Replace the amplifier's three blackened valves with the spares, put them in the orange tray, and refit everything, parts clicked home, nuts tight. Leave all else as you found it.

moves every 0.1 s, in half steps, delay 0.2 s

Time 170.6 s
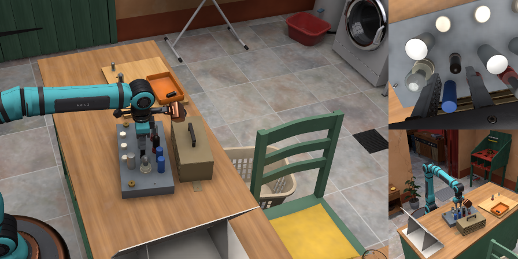C542 R466798555500600500483500598036

hold
R498518501
R498538501
R499552503
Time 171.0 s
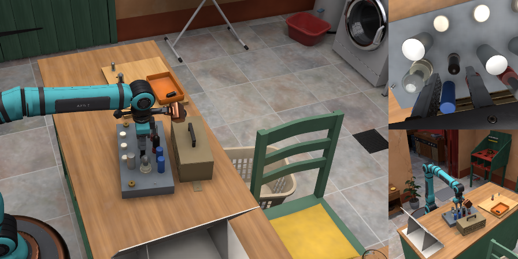C542 R466799555500600500483500598036

R499554503
R499536503
hold
hold
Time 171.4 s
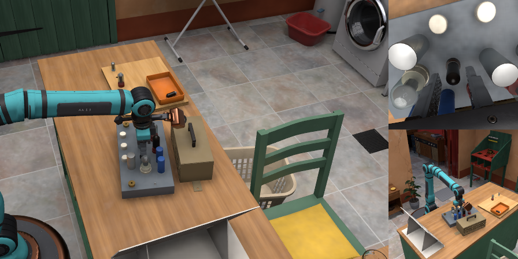C542 R466808555500600500483500598036

hold
R498498501500500500473
hold
hold
hold
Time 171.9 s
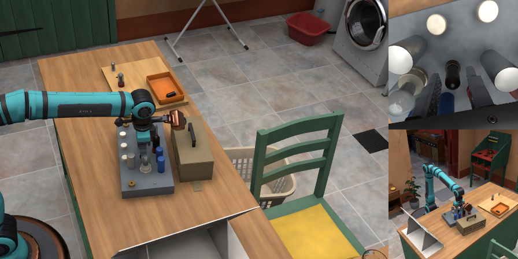C542 R466808555500600500483500598017

R497496499
R497488499
R497478499
R497464499
R497452499
R497448499
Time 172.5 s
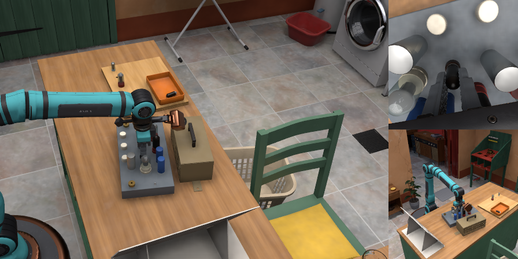C542 R466808555500600500483500598017

R498458501
R499472503
hold
hold
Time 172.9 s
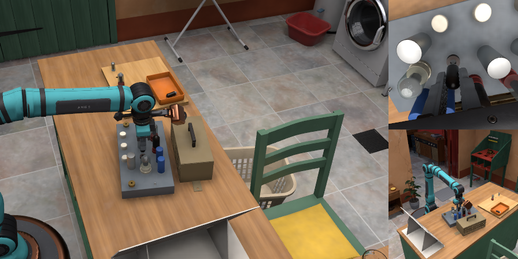C542 R466800555500600500483500598017

hold
R497470503
R495444515500498500500
R486426551501494497500
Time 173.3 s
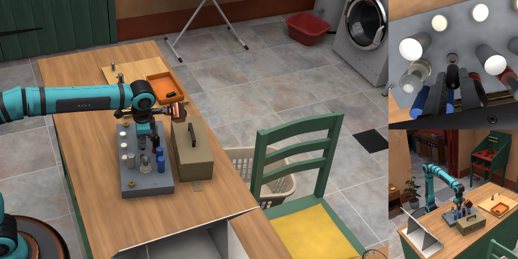C542 R466797556500600500483500598017

R478430595502490495500
R475454636505488490500
R474480657506486487500
R474500668506484487500
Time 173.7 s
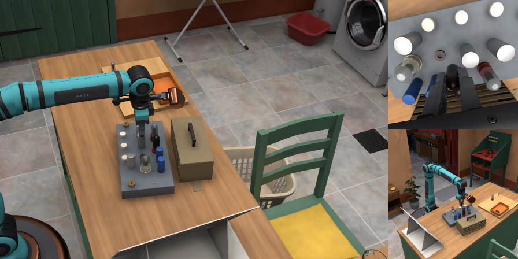C542 R464787572504600501477500597017

R472510669507484489500
R469514667507484489500
R469516665509484488500
R471518667508484487500
